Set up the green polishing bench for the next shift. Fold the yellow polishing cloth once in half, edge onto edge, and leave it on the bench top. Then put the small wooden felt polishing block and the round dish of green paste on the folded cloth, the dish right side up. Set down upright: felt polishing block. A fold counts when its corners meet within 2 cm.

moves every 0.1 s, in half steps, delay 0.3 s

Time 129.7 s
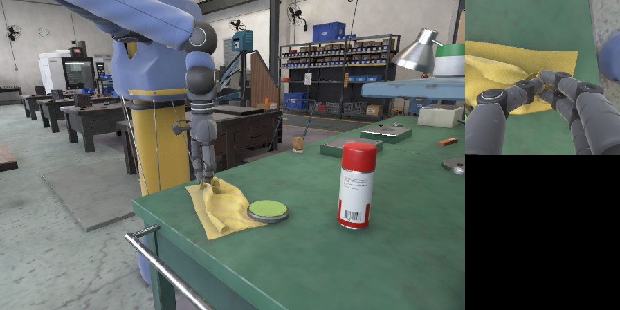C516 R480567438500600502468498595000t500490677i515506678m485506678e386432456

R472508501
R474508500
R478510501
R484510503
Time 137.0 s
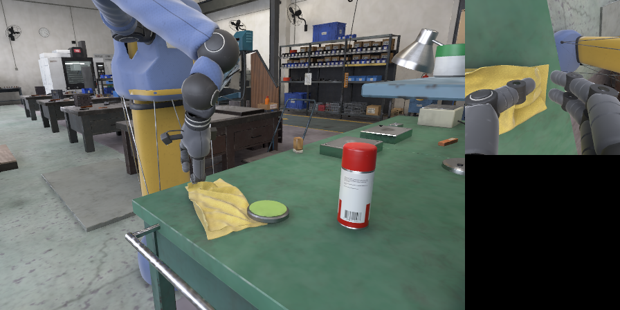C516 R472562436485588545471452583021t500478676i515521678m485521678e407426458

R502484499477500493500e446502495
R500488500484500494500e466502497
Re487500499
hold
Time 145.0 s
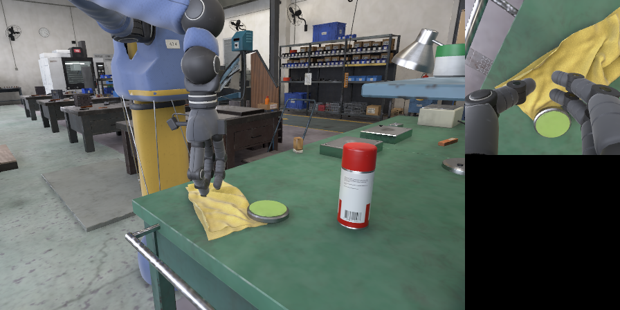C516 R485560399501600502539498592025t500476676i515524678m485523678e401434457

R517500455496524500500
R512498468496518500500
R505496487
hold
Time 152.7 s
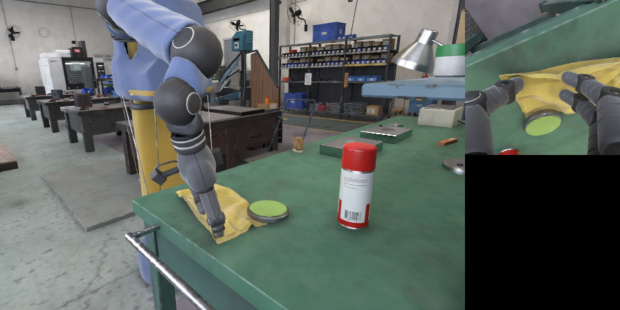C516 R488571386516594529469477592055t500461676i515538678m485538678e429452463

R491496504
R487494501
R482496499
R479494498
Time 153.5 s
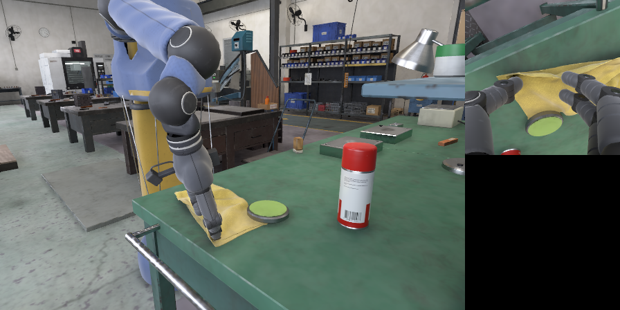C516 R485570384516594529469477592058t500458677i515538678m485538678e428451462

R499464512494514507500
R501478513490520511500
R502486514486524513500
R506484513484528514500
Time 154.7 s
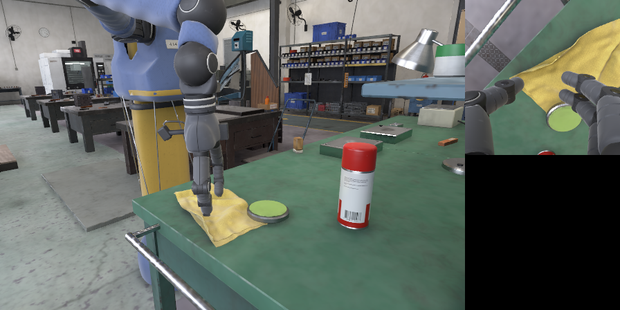C516 R486559386503600502513497599055t500460676i515538678m485538678e410436458

hold
hold
R501494517500492500500t500496500i500505500m500505500
R504492533500484500500t500494500i500507500m500507500
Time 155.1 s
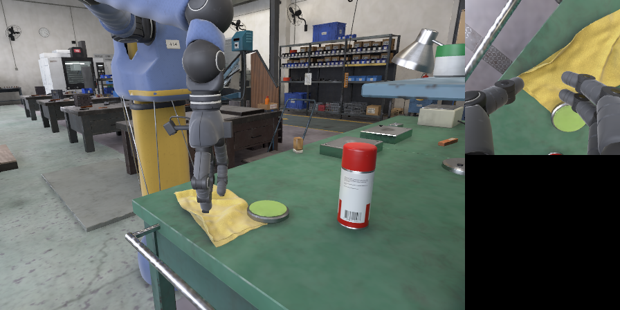C516 R487559387501600500517500598055t500460676i515538678m485538678e410436458

R507488551500474500500
R510484563500466500500
R511484570500462500500
R510484572501462502500
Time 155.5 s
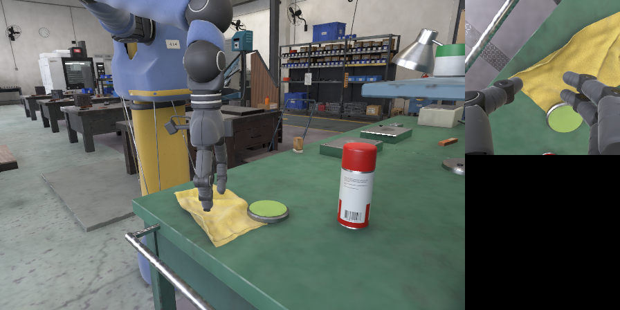C516 R487558391501600500509500600064t500456676i515542678m485542678e406433458

R510484572503462501500
R510486568502464499500
R509488555502472499500
R504490540502480499500
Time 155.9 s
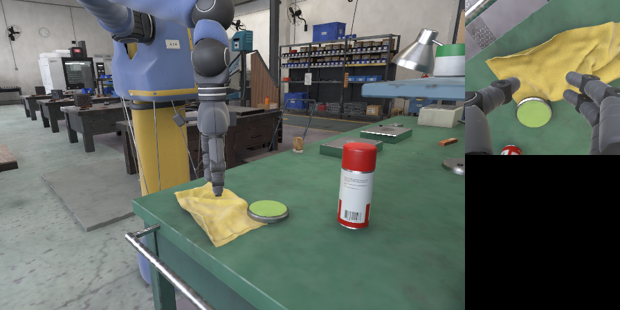C516 R490555405500600499481501598068t500454676i515544678m485544678e401428457

R503494523501490502500
hold
R502496504
R499496503502500499500
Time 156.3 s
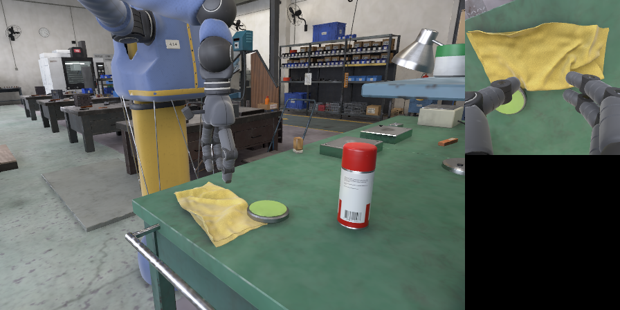C516 R492554415501600500463501593068t500454676i515545678m485545678e399426457

R499496503
hold
hold
hold
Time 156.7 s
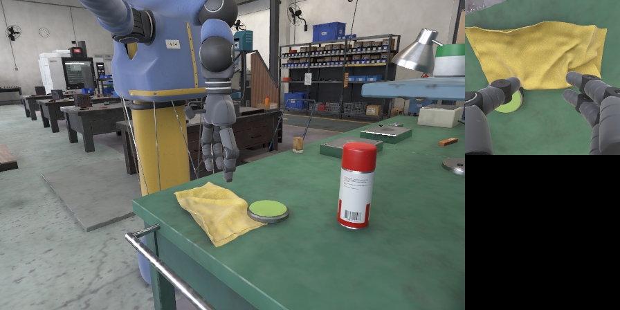C516 R492554415500600500463500593068t500454676i515545678m485545678e399426457

R500502489502506499500
R500508474504514498500
R501518454509522496500
R501522438511528495500
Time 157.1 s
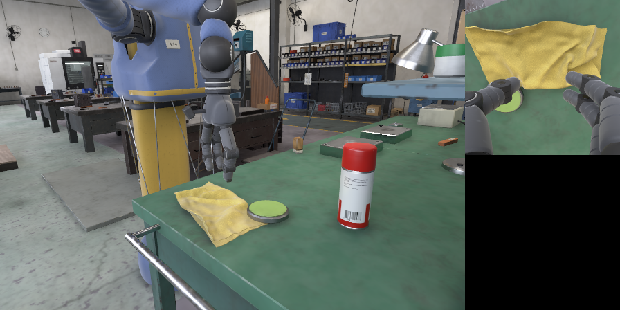C516 R492554414501600501464499593068t500454676i515545678m485545678e400426457

R501526432511532495500
R503524431511534495500e557546506
R503524431513534494500
R502522436510532493500
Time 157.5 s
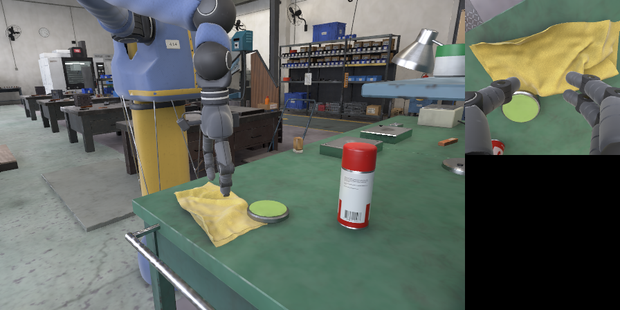C516 R492559402504600509483492598068t500454676i515545678m485545678e406434458

R500520450507524495500
R500510465504516498500
R500504485502510499500
hold
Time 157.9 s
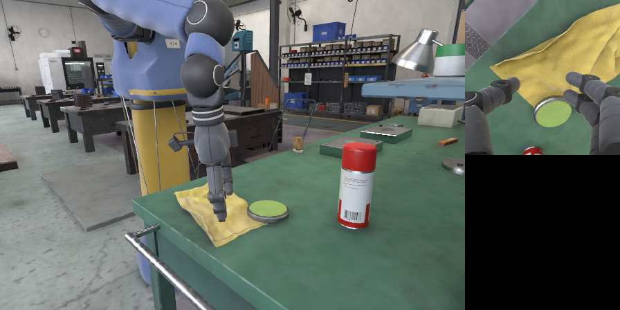C516 R492565388511598516505483598068t500454676i515545678m485545678e418444460

R498496505
hold
hold
hold
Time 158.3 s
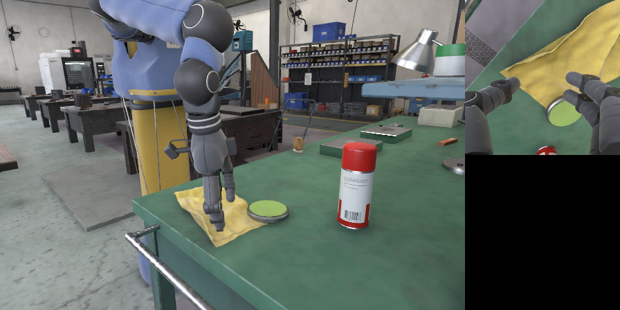C516 R492566385512598517509482598068t500454676i515545678m485545678e422446461

hold
R494498507
hold
hold
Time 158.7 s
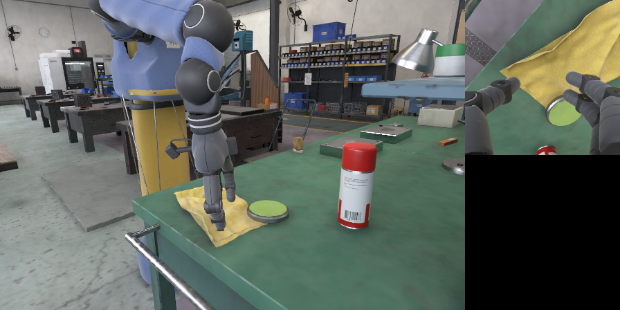C516 R492566385512598517509482598068t500454676i515545678m485545678e422446461

R500496504
hold
R497504508
R493518510
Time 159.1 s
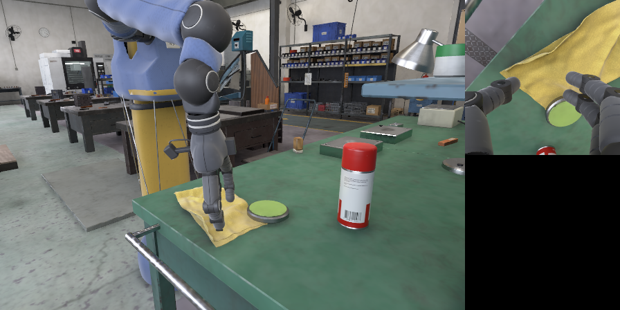C516 R492566385512598517509482598068t500454676i515545678m485545678e421446460

R488524507
R485520505
R481508502
R480500500
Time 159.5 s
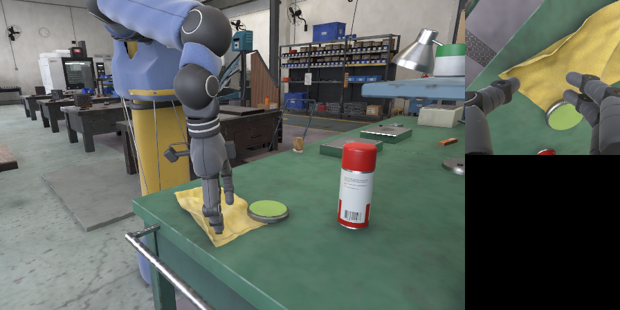C516 R491569386512598517509482598068t500454676i515545678m485545678e421448460

R481498497
R484498498
R488500499
R494504501
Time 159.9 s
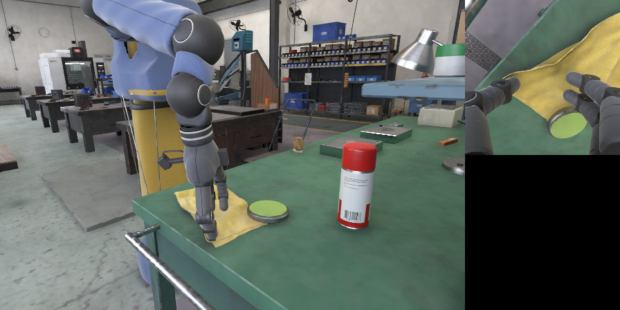C516 R487571385512598517509482598068t500454676i515545678m485545678e418449460

R497504503
hold
Rt500498501
hold
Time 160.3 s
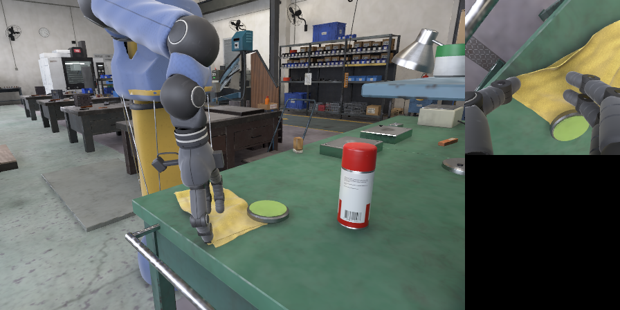C516 R486572384512598516509483598067t500455676i515545678m485545678e418450460

hold
R500502500t500497501
R504502494
R505502491t500496501
R506502493
R502502499t500495501
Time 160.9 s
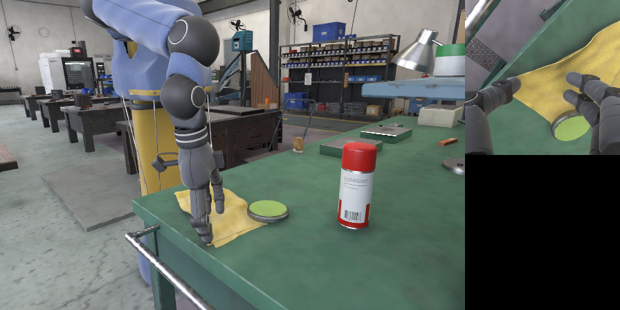C516 R486572383512598516509483598066t500456676i515545678m485545678e420450460

hold
hold
Rt500495500
R497500508
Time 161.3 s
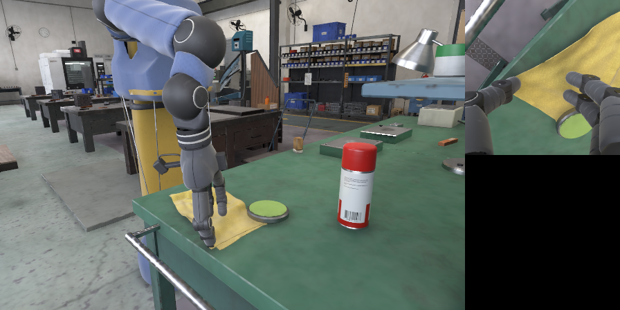C516 R487572380512598516509483598067t500455677i515545678m485545678e425452462

R497488508
R498476510
R499464518t500501500
R502458525t500503500
R503458531
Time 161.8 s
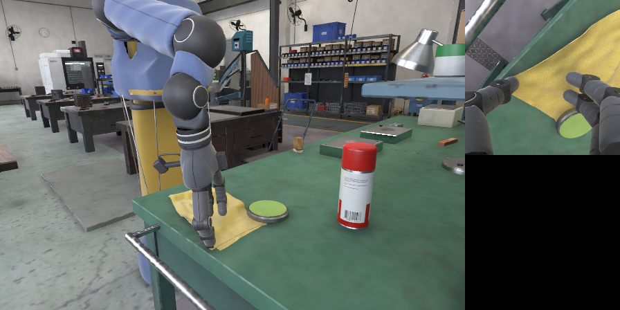C516 R487570380512598516509483598071t500451677i515545678m485545678e424450461

R505464535
R502476523
hold
hold
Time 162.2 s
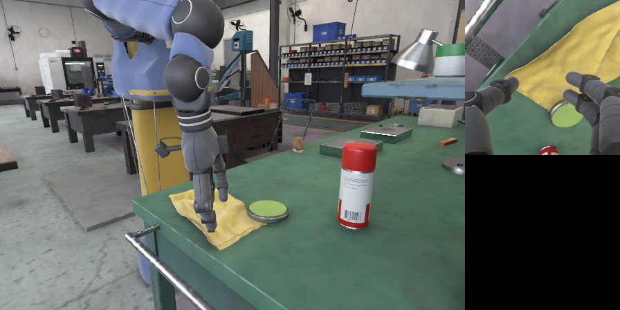C516 R488563385512598516509483598069t500453677i515545678m485545678e415443459

hold
hold
hold
hold
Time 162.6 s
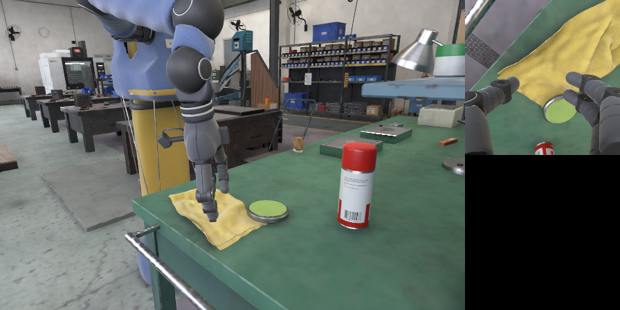C516 R489561386512598516509482598069t500453677i515545678m485545678e415442459

R497496503
hold
hold
hold
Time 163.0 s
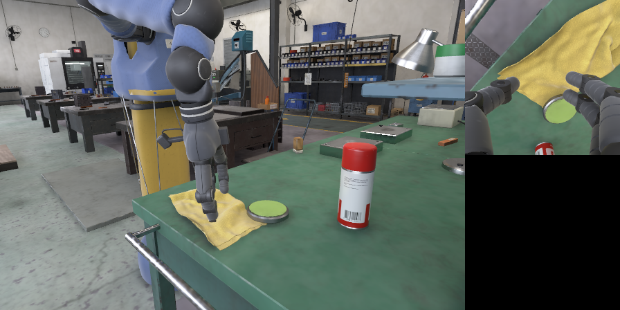C516 R489561386512598517509482598069t500453677i515545678m485545678e415442459

R502496504498492501500
R504494500496484500500
R508494499492476501500
R508494499490470502500
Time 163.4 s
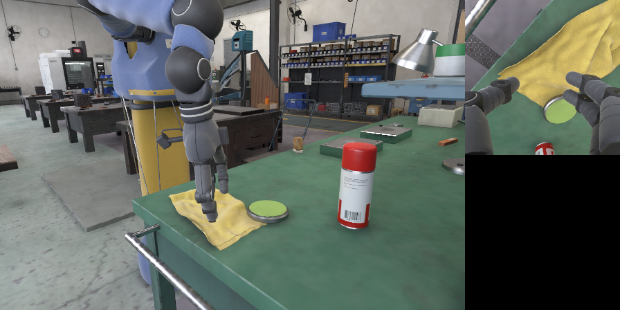C516 R489561386512598517507483598069t500453677i515545678m485545678e416442459

R512492497490466502500
R509492496490464502500
R512494497490464502500
R509494496490464502500
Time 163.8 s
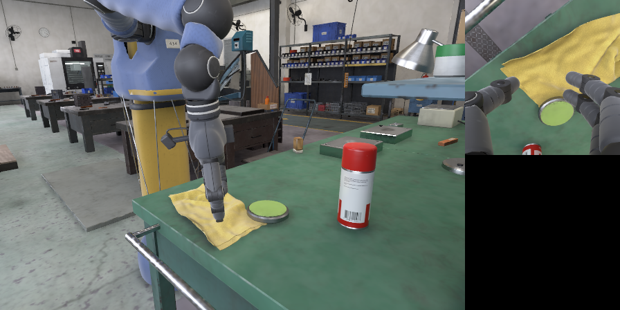C516 R491560384508599513486489598069t500453677i515545678m485545678e421440460

R509494496490464502500e538514512
R511492495490464502500e534514509
R510494498490466502500e533516510
R508498499491468504500e526520508
